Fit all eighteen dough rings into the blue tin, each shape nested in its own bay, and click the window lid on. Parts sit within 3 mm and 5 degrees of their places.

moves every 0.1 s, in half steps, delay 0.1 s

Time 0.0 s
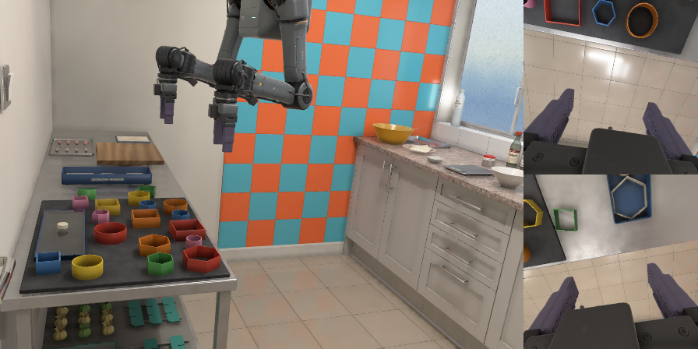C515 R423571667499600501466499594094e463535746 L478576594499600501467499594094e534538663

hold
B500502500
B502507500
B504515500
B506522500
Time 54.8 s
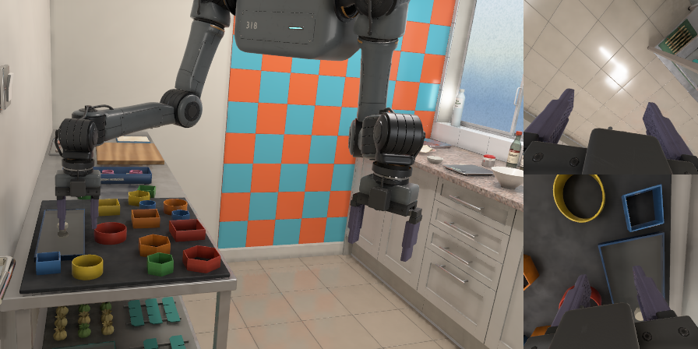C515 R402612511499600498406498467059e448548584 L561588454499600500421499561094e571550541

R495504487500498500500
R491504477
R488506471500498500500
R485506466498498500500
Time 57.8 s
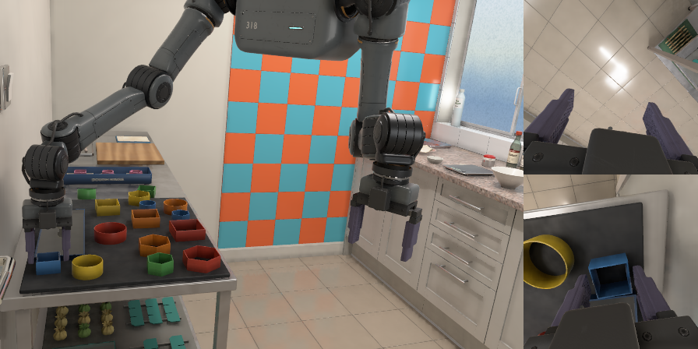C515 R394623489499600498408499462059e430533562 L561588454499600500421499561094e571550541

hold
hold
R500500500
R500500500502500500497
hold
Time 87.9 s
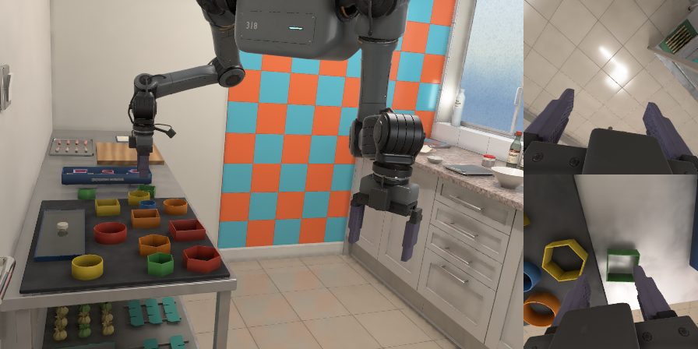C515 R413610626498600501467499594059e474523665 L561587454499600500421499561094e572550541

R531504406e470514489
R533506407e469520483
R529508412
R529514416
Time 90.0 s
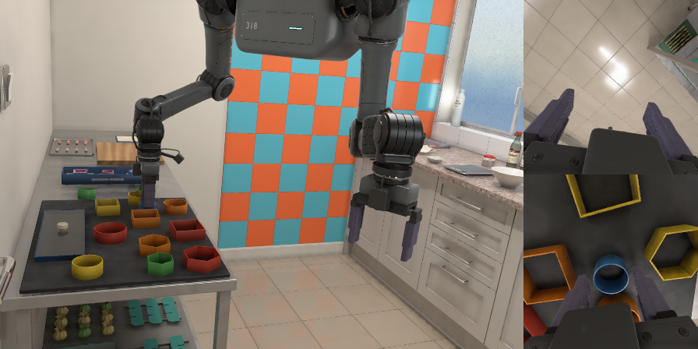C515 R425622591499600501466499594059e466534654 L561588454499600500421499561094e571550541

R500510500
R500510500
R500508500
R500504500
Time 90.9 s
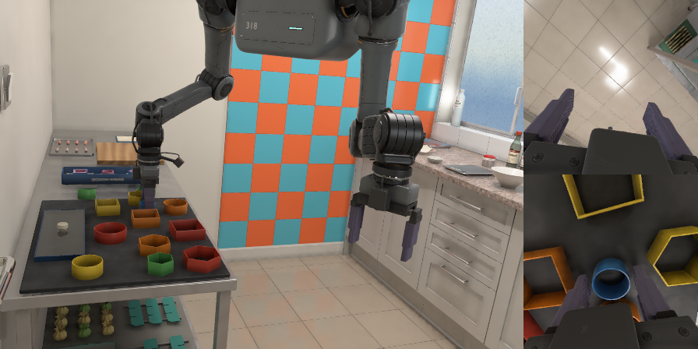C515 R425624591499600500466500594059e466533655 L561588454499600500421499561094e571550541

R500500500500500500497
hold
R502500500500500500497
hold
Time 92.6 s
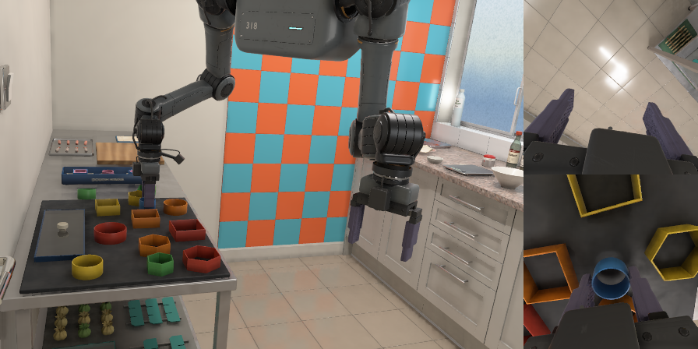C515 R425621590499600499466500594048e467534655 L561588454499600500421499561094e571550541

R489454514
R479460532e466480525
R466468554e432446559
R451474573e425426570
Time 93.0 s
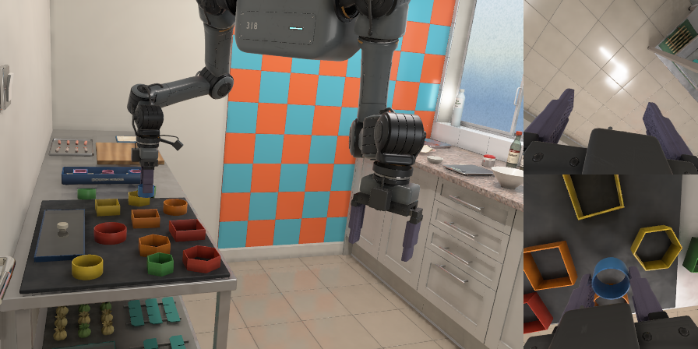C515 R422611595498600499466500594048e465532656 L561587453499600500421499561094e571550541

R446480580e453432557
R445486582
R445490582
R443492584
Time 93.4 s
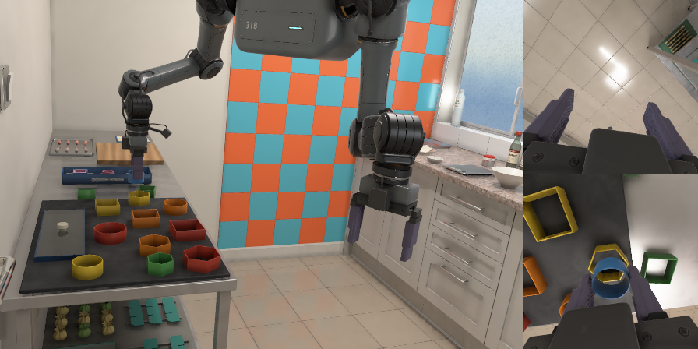C515 R410607613499600499466500594048e455518669 L561587454499600500421499561094e571550541

R441494583
R441496583
R443498584e496490507
R443498584
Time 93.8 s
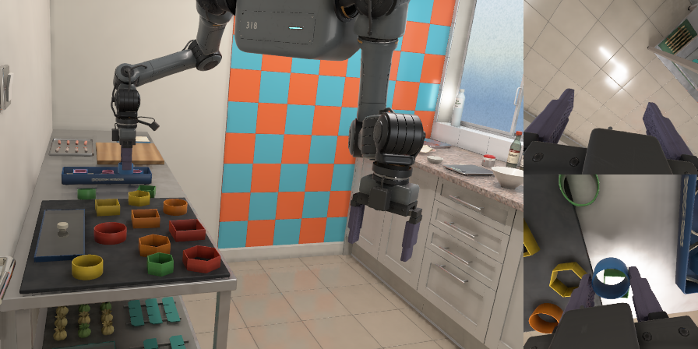C515 R397606631499600499466500594048e453512673 L561588454499600500421499561094e571550541

R443502584
R442502586
R445506584
R445508582
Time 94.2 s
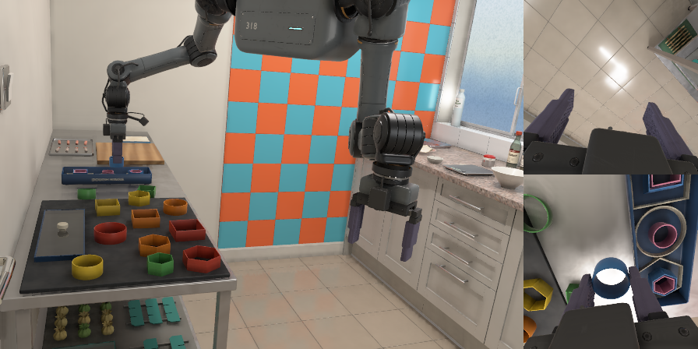C515 R384606650499600499466500594048e449509674 L561588454499600500421499561094e571550541

R449510573
R456512562
R470516545
R481520529
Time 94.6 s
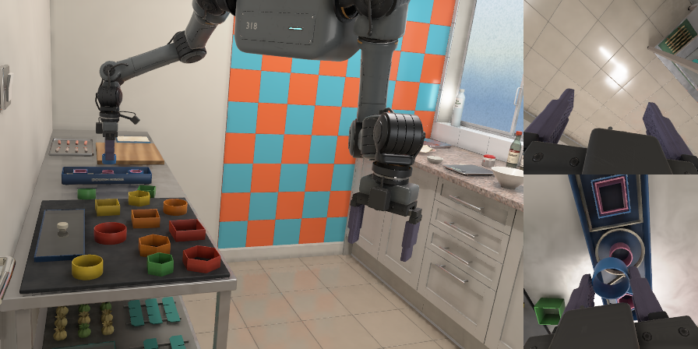C515 R373609665499600499466500594048e440507672 L561588454499600500421499561094e571550541

R491522514
R497520503
R500518498
R502518498500502500500
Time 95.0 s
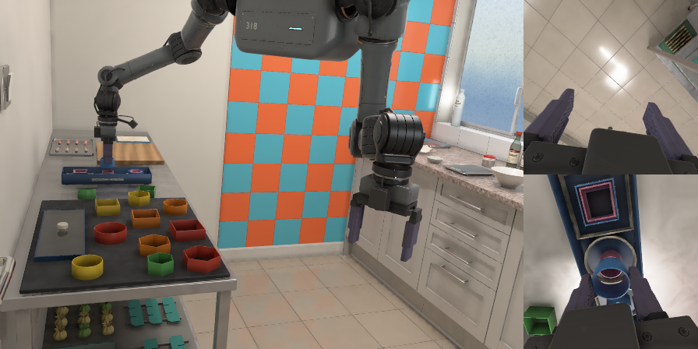C515 R372613668499600499466500594048e436508670 L561588454499600500421499561094e572550541

hold
hold
hold
hold
R500506500
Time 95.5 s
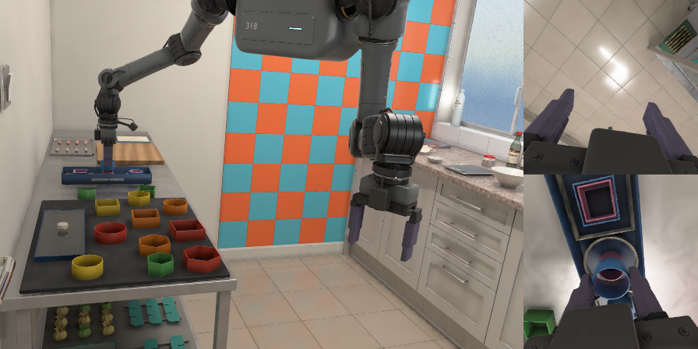C515 R372615668499600499467500594048e436509669 L561588454499600500421499561094e572550541

R502508500
R502508500
R502508500
R500506500
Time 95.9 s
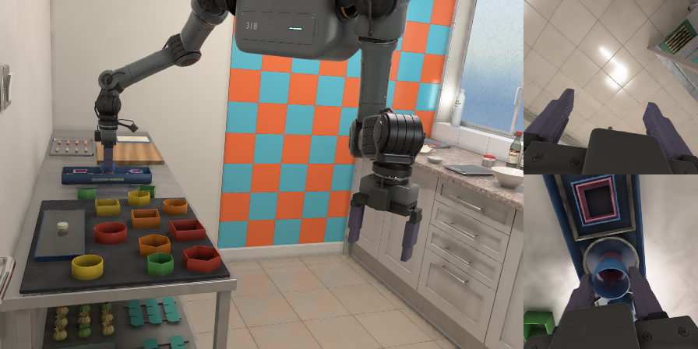C515 R372617668499600499467500594048e436510669 L561588454499600500421499561094e572550541

hold
hold
hold
R500504500
R500508500
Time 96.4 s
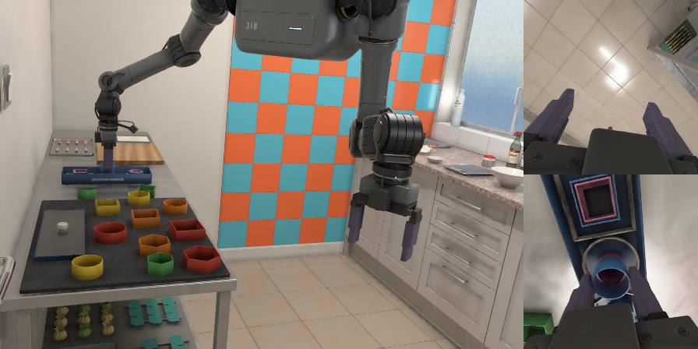C515 R372617668499600499467500594048e436510669 L561588454499600500421499561094e572550541

R500510500
R500508500
R500508500
R500510500
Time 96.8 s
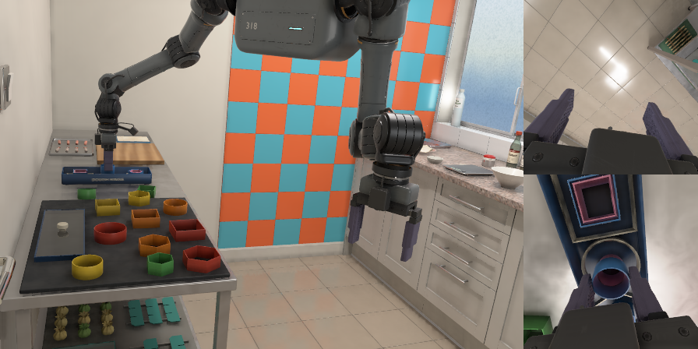C515 R372619668499600499467500594048e435511668 L561588454499600500421499561094e572550541

R500510500
R500510500
R500510500
R500510500
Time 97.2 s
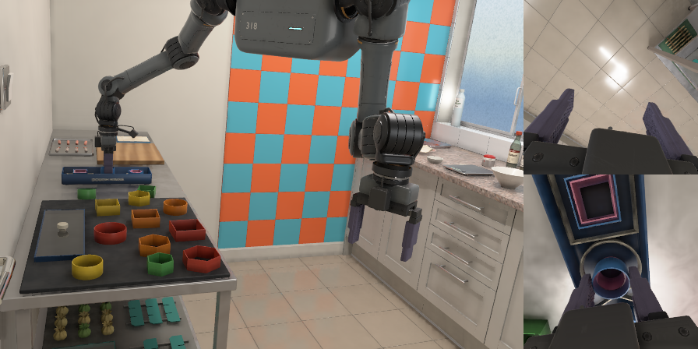C515 R372622668499600499467500594048e434512667 L561588454499600500421499561094e572550541

R500508500
R500508500
hold
hold
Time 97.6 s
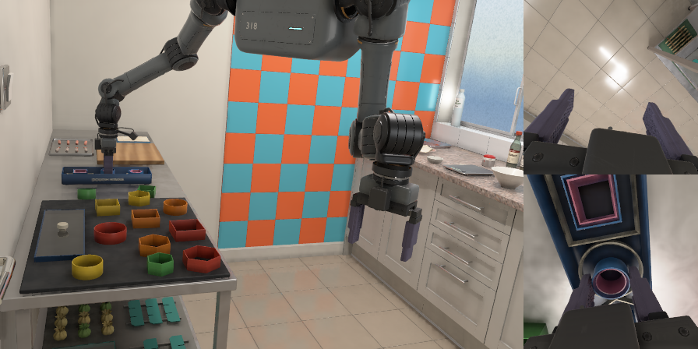C515 R372624668499600499467500594048e434513666 L561588454499600500421499561094e572550541

R500500500
hold
R500500500500500500496
R500502500500500500509
hold
R500502500
R500504500
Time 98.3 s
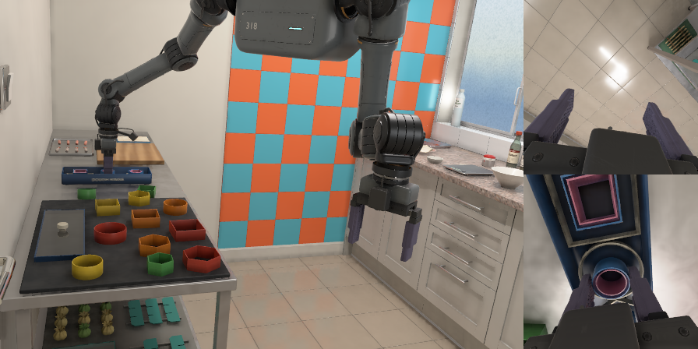C515 R372624668499600499467500594048e434513665 L561588454499600500421499561094e572550541

R500504500
R500502500
R500502500
R500502500
R500500500
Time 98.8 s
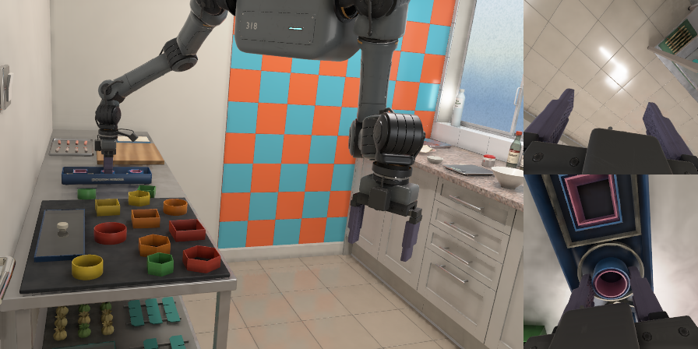C515 R372625668499600499467500594048e433514665 L561588454499600500421499561094e572550541

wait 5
R500500500500500500514
R500500500500500500511
hold
hold
hold
hold
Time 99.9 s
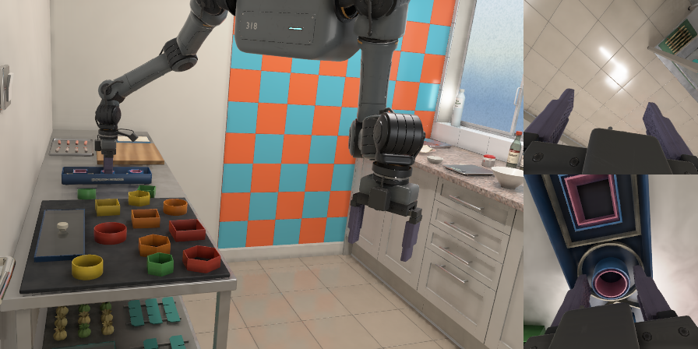C515 R372625668499600499467500594059e433514665 L561588454499600500421499561094e572550541

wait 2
R500490500
R500476498
R502464498
R504458493500498500508
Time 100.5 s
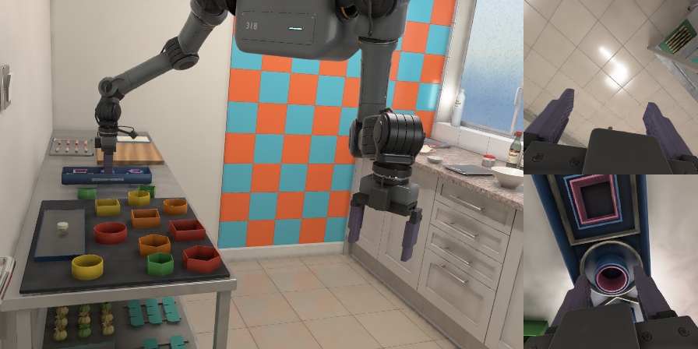C515 R372621668499600499467500594059e434513666 L561588454499600500421499561094e572550541

R515464468500496500500
R527478442500496500500
R539488423500494500500
R544490411498492500500
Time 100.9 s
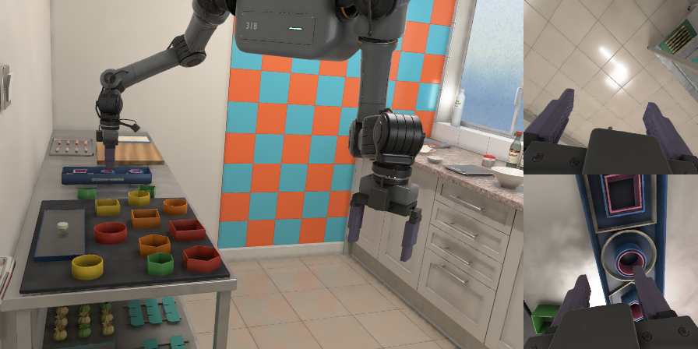C515 R377614659499600500464500593062e440510671 L561588454499600500421499561094e571550541

R545490407498492500500
R543492405500492500500
R543494405500492500500
R543494405500492500500
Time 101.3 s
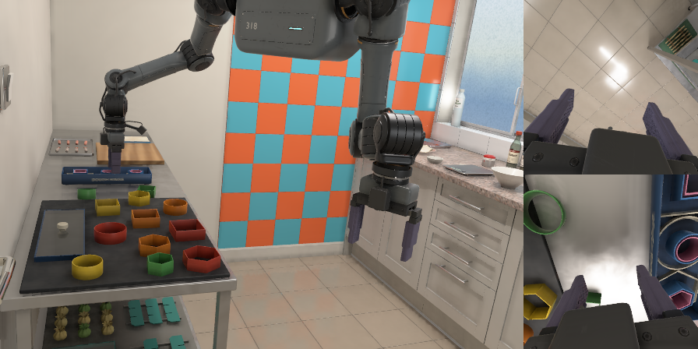C515 R387612638498600500459499591067e446513671 L561588454499600500421499561094e572550541

R543496407498492498500
R541496407498492498500
R541496409500492500500
R542498409500492500500
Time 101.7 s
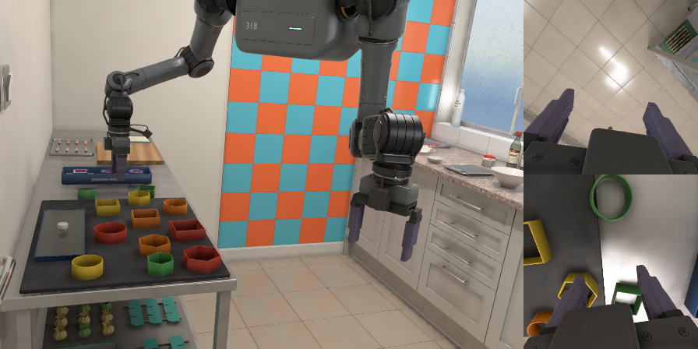C515 R396611617499600500453500588067e447518668 L561588454499600500421499561094e572550541

R542498409500494500500e466512478
R541496409500492500500e443500479
R540496411500492500500e441504471
R545500407498492498500e439510460
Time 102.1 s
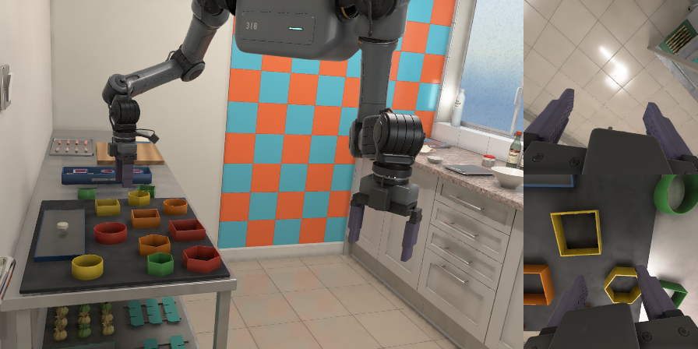C515 R405610597498600500448499585067e440521662 L561588454499600500421499561094e572550541

R545500405498492498500e433510449
R543498407500492500500e434514438
R542498409500492500500e440520428
R545500407500492498500e450524419
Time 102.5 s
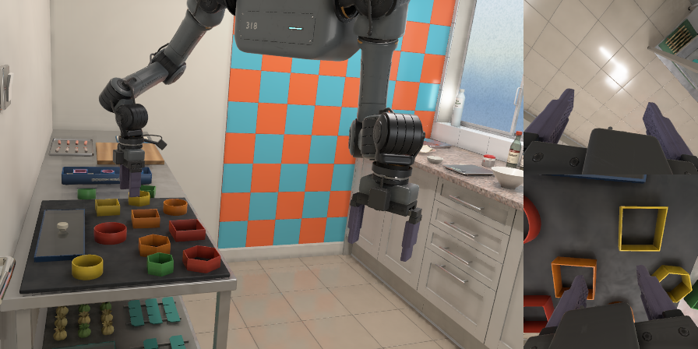C515 R416610576498600500443499582067e426524651 L561588454499600500421499561094e572550541

R543500407500492500500e456526411
R543500405500492500500e464524404
R545500407500492498500e469522399
R545500407500492498500e472514396
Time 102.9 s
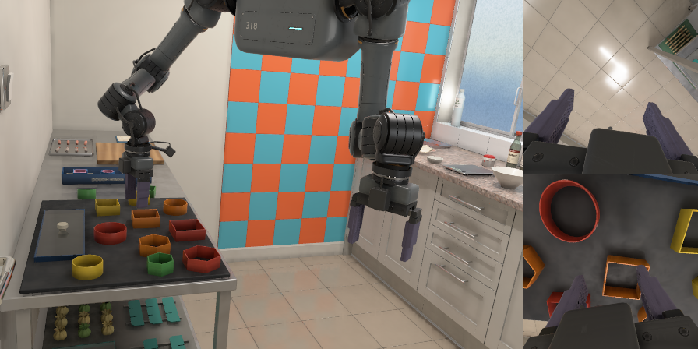C515 R425610556498600500438499579067e416529631 L561587454499600500421499561094e572550541

R544502409500492500500e476508392
R545504407500492500500e481502389
R545506407500492500500e486496386
R543504407500492500500e490488385
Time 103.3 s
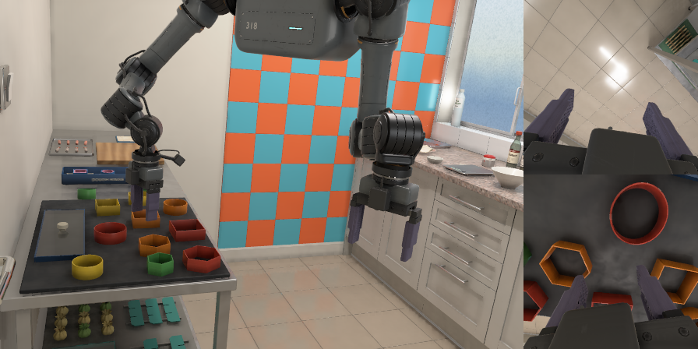C515 R435611535498600499433499575067e411531606 L561588454499600500421499561094e572550541

R542506409500492498500e500484387
R541508409500494498500e518492398
R540508411500494500500e534500409
R541508417500492500500e542502419
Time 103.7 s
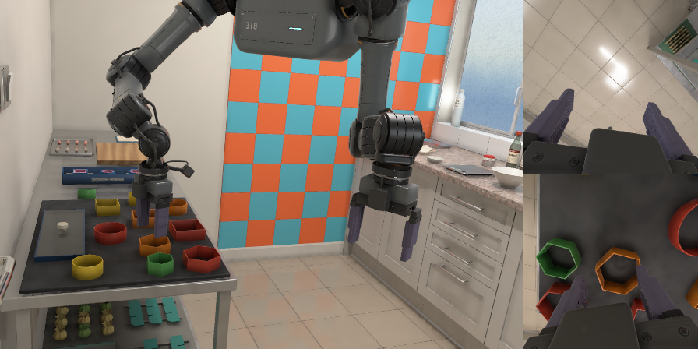C515 R444613515499600500430499571067e412529581 L561588454499600500421499561094e572550541

R534512430500494500500e539500435
R527516444498496500500e533498450
R518516465
R509514479500498502500
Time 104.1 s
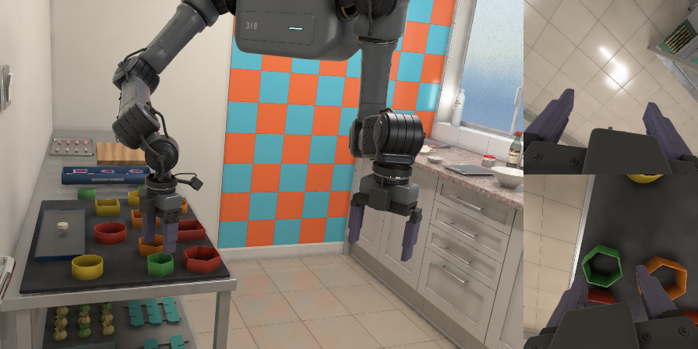C515 R452616500499600500427499568067e421529566 L561587453499600500421499561094e572550541

R502510492
hold
R500500502
hold
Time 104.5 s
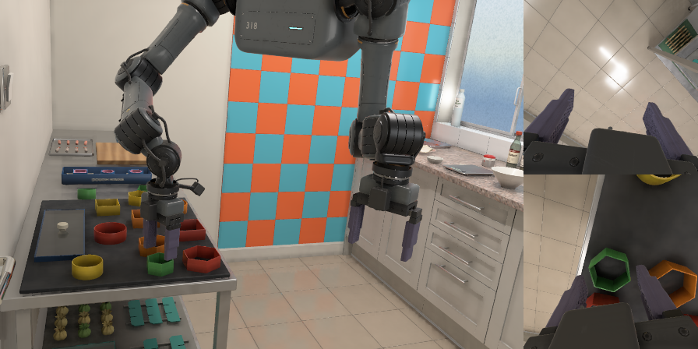C515 R452618499498600500426498567067e423529563 L561588454499600500421499561094e572550541

hold
R502504500
R502508500500500498500
R504512501
R502512498
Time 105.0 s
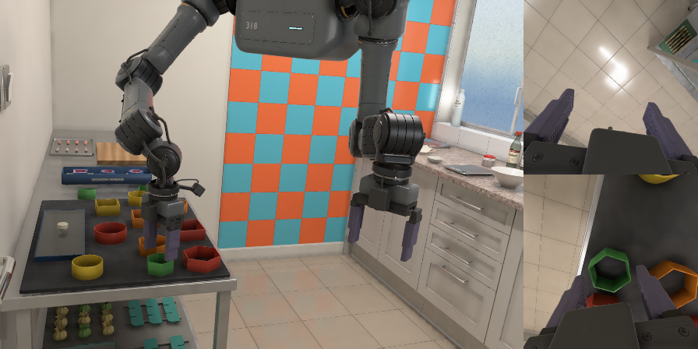C515 R452618499498600500426499567067e423529563 L561588454499600500421499561094e571550541

R502512500
R500510500
R500510500
R502510500
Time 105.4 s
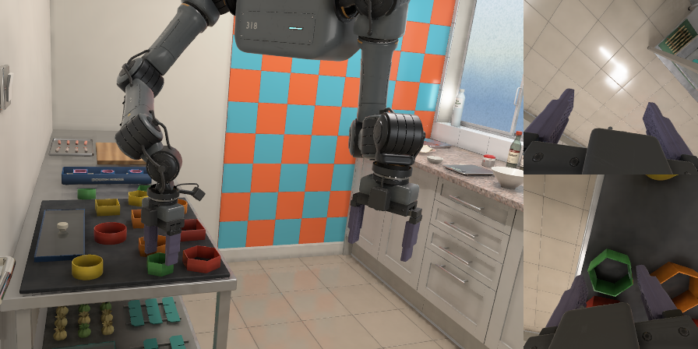C515 R453621499499600500426499567067e424530563 L561588454499600500421499561094e571550541

R502512500
R500512500
R500510500
hold
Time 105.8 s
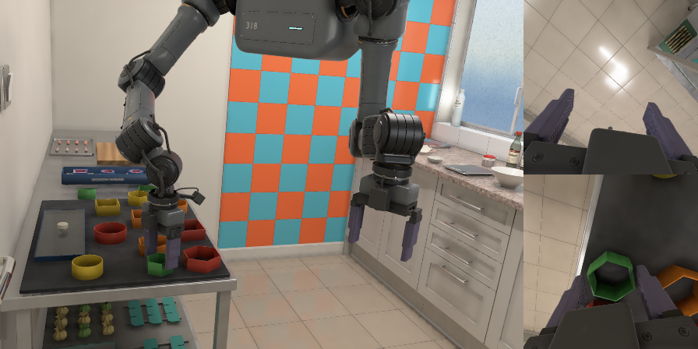C515 R453623498499600500426499567067e425530563 L561588454499600500421499561094e571550541

hold
R500500500498500500497
hold
hold
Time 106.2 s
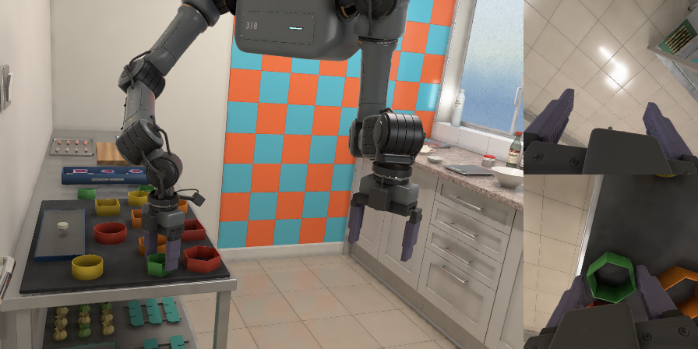C515 R453624498499600499426500567067e425530564 L561587454499600500421499561094e571550541

hold
hold
R500500500500500500497
hold
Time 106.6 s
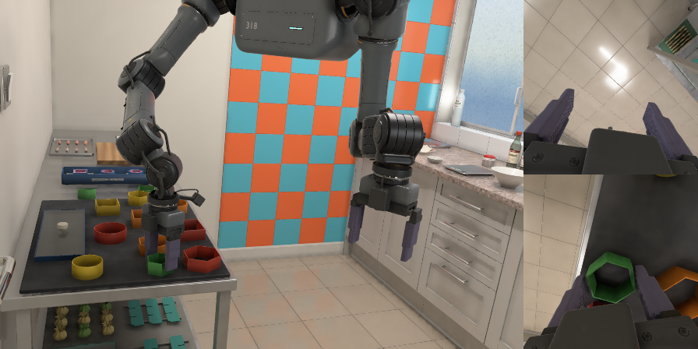C515 R453624499499600499426500567064e425530564 L561588454499600500421499561094e571550541

R500500500500500500497
hold
R500500500500500500497
hold
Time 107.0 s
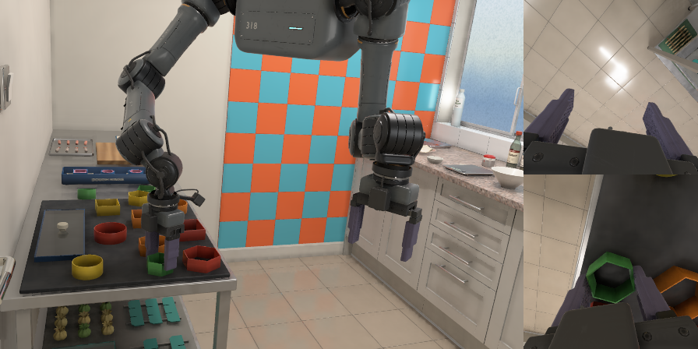C515 R453624499499600499426500567058e425530564 L561588454499600500421499561094e571550541

R500500500500500500497
hold
hold
R500500500500500500497
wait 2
R500488500
R500476500
R500464500
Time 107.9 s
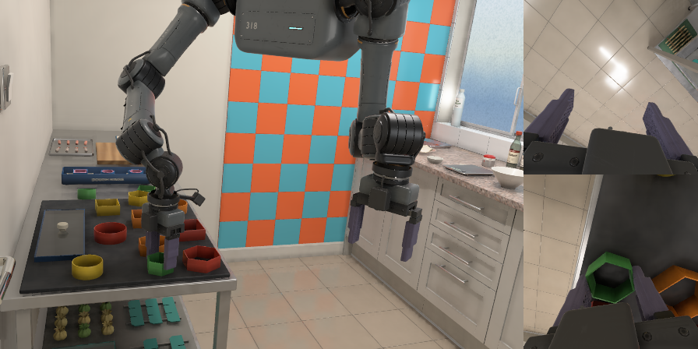C515 R453623499499600499426500567055e425530564 L561588454499600500421499561094e571550541

R499456504
R494456517
R488462536502504500500e470494524
R478474563502506500500e448482540
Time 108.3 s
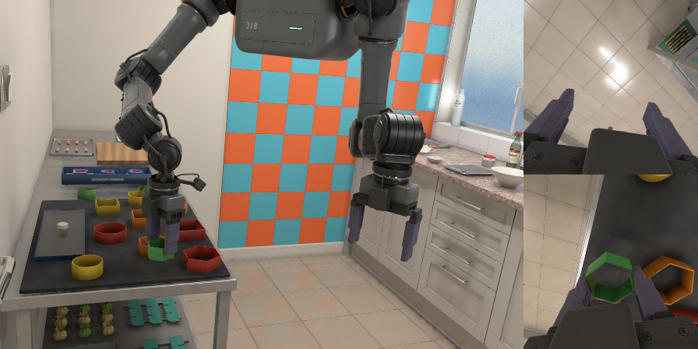C515 R453614500499600499426500567055e422529566 L561587453499600500421499561094e571550541

R472482580500506500500e433472553
R469486594500506498500e431466563
R470490598502508498500e439468573
R471490596500508498500e454476580
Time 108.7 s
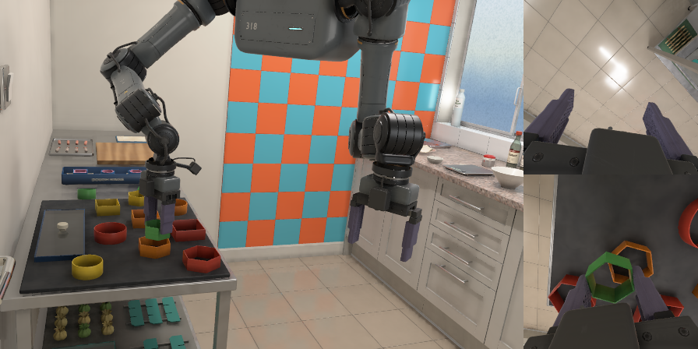C515 R447609517499600499429500571055e408524577 L561588454499600500421499561094e571550541

R471492596500508498500e462480590
R468494597500508500500e467478593
R468496597502508500500e473472594
R470498598502508500500e482472600
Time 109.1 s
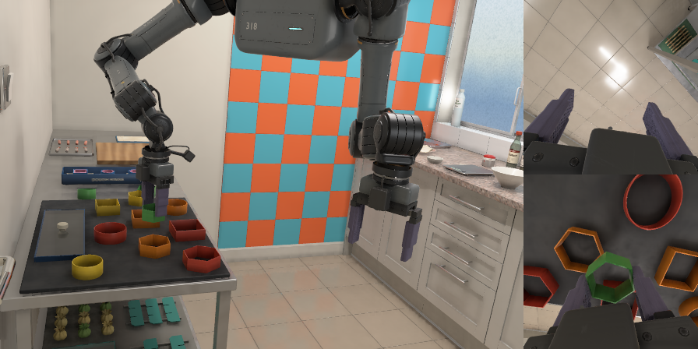C515 R440607539499600499434500575055e399519597 L561588454499600500421499561094e571550541

R470498598500508500500
R470498598500508500500
R469496596500508500500
R469498596500508500500
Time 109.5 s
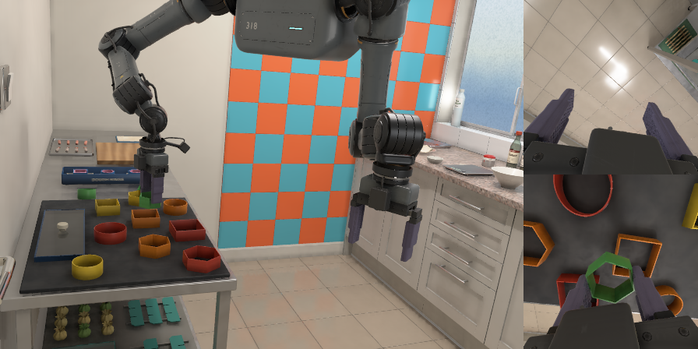C515 R433607561499600500439499579055e395511619 L561588454499600500421499561094e571550541

R469500596500508500500
R469500596500508498500
R469498596500506498500
R469498596498508500500
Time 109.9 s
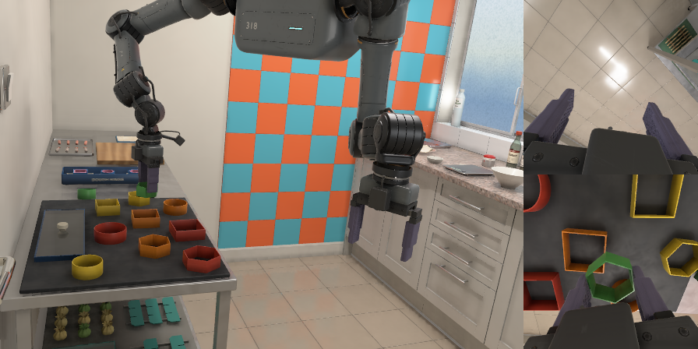C515 R426606582499600500444499583055e395496638 L561588454499600500421499561094e571550541

R469500596498508500500
R468500597500508500500
R468500597500508500500
R470502598500508500500
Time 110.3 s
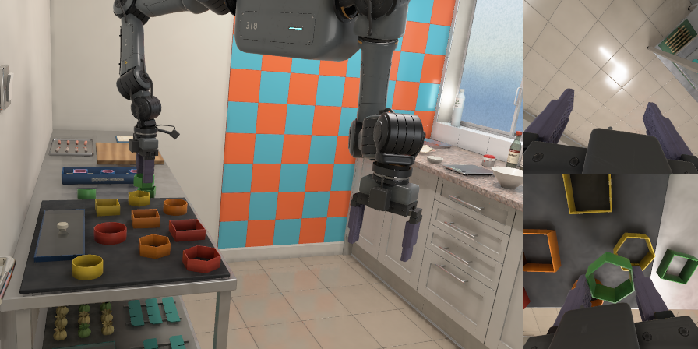C515 R419606603499600500449500586055e397480650 L561588454499600500421499561094e571550541

R468502597500508500500
R469502596500508500500
R469502596500508500500
R471502596500508500500
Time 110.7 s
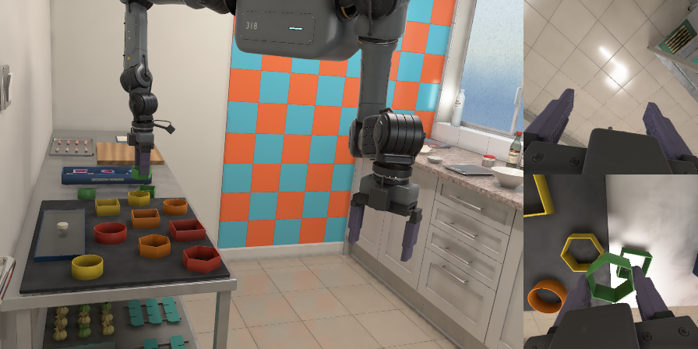C515 R412607625499600500454500589055e399468654 L561588454499600500421499561094e571550541

R470502598500508500500
R470504598500508502500
R471504596500508502500
R469506596500506500500
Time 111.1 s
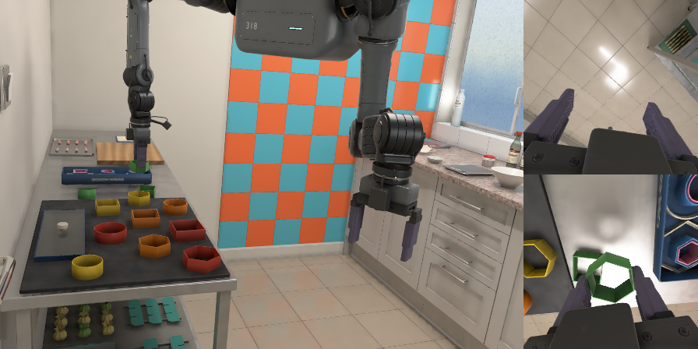C515 R405607647499600500460500592055e400463655 L561588454499600500421499561094e571550541

R469508594500506500500
R473510584500508500500
R478512573500506500500
R482514555500504500500
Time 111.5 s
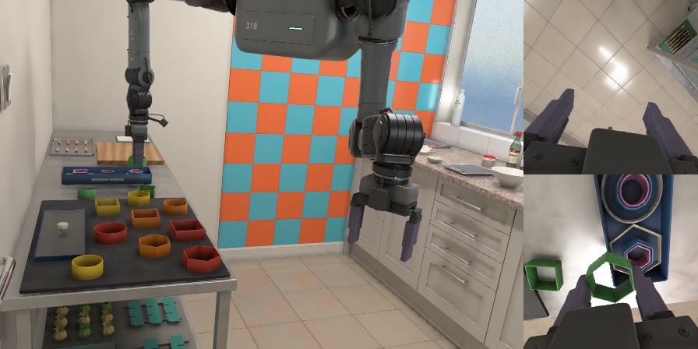C515 R399609667499600500465500594055e400465655 L561588454499600500421499561094e571550541

R486516538
R494520519502502500500
R499520504
R500518500
